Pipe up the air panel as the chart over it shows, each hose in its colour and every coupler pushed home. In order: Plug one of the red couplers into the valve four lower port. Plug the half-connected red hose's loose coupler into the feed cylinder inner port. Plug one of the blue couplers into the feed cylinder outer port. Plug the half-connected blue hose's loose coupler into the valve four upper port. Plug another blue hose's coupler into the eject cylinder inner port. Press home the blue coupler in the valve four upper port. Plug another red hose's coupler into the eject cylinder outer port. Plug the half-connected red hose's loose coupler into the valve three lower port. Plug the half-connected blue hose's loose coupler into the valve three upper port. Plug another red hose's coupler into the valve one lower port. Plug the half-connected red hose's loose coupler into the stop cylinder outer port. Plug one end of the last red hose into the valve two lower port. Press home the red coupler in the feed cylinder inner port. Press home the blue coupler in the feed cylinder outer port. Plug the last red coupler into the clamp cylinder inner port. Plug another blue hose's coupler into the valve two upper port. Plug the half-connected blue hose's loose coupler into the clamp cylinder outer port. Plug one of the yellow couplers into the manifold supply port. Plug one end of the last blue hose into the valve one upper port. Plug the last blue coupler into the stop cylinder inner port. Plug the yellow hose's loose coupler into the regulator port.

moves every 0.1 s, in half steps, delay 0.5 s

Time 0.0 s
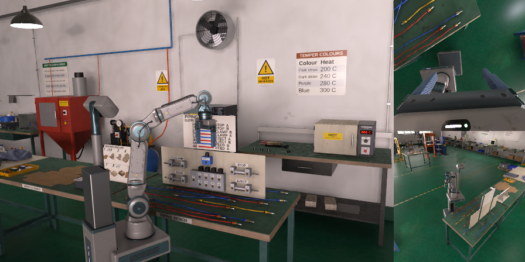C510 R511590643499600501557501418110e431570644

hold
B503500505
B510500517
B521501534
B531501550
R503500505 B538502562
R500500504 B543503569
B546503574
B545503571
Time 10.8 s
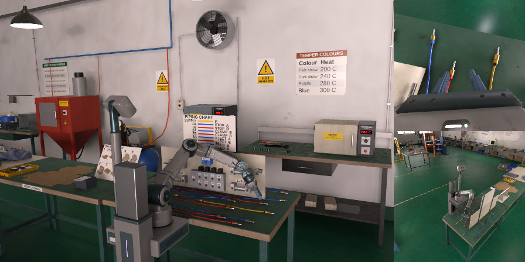C510 R598697738549586491481500402048e488615745

R502500499
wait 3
R504508507501500502503
R507518515
R508528519500500500495e509528514
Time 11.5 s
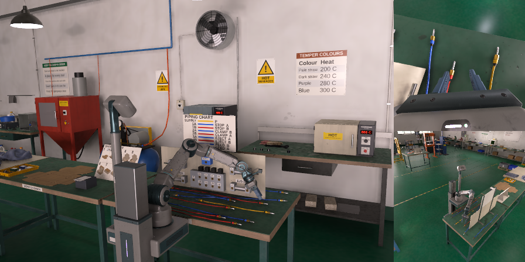C510 R598697738550586491481501402048e487615745

R507530520
R504534517
R504536515
R504534507501498502500
R501526502
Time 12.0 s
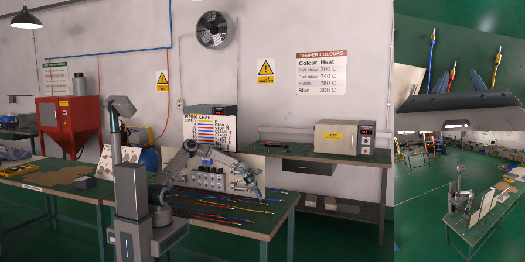C510 R599699739549587491481501402051e489616745

R500514497500500500500
hold
hold
R498502501500500500484
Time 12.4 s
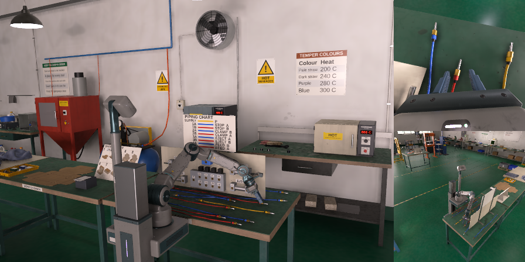C510 R600706743549587491481501402046e490622748

hold
hold
hold
R500502500501500502488
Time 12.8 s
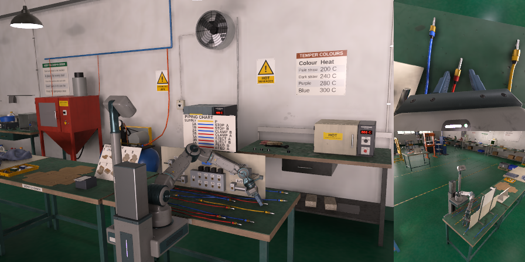C510 R600709743549587491481501402046e491624748

hold
hold
hold
R501502502500500500491
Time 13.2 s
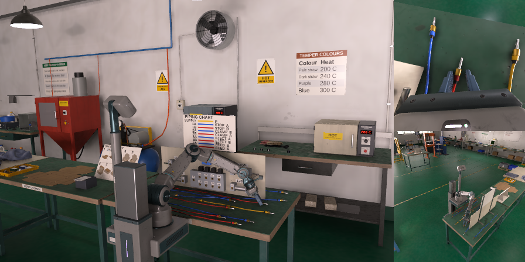C510 R600709743549587491481501402030e491624748

R501502502500500500491
R500502500500500500493
R500502500500500500493
R500502500500500500493
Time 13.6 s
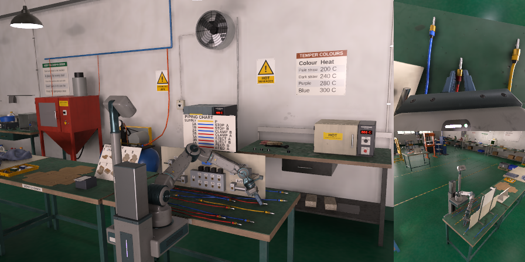C510 R600709743549587492481501402018e491623748

hold
hold
hold
hold
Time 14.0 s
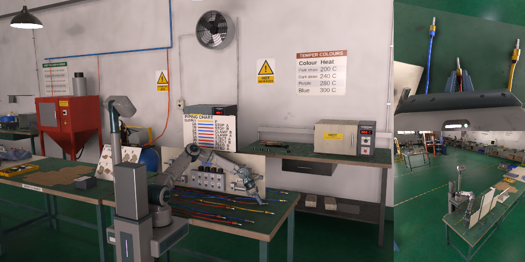C510 R600709743549587491481501402014e491623748

R497492497
R494480492500498500500
R486462486500496500500
R475452479500494500500
R462442477500488500500
R451440476500482500500e459422467
R439446478500476500500
R434458480498472501500
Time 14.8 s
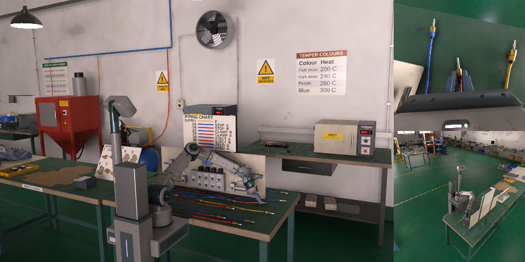C510 R599707742549587492482501402014e491622748

R429470484498468501500
R426478487500466503500
R423484492501466502500
R421486496500466500500
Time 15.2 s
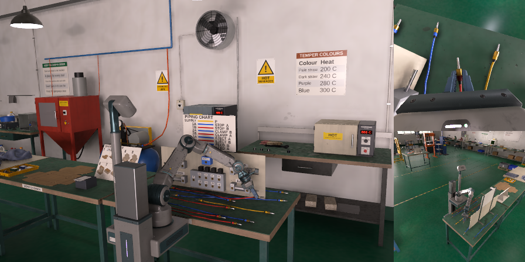C510 R591695737550587497492501400014e484608742

R421490506500466500500
R424494515498464501500
R427500525498464501500
R426504534501466502500
